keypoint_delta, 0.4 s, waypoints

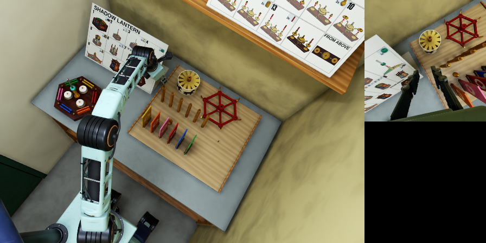R 30 1105 612, 26 94 23, 68 -1 -73, 40. Base. Camera 1321, 11 93 34, 99 -12 0

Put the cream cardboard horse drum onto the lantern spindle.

R624544556508495509509495510 B500500500
